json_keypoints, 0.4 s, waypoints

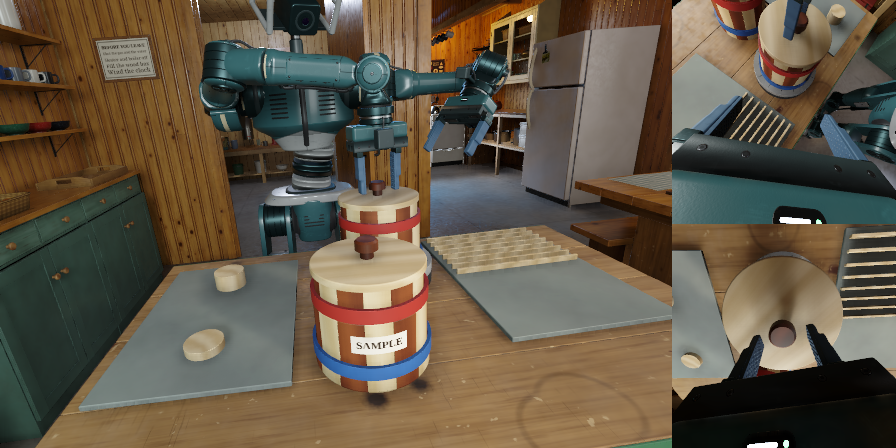R 449 130 206, 0 0 -100, -19 98 0, 60. L 357 312 256, 26 -56 -79, -90 -43 0, 110. Base. Camera 1155 -17 372, -95 7 -32, 10 99 -8
{"right": {"points": [449.3, 129.9, 326.4, 456.8, 91.0, 206.3, 441.3, 169.9, 206.6]}, "left": {"points": [325.9, 379.0, 350.7, 298.6, 284.2, 256.4, 416.1, 339.9, 256.0]}, "base": [0.0, 0.0, 0.000]}

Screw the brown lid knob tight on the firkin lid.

{"right": {"points": [449.8, 130.6, 347.6, 460.8, 71.9, 227.3, 438.6, 190.2, 227.8]}, "base": [0.0, -0.2, 0.000]}
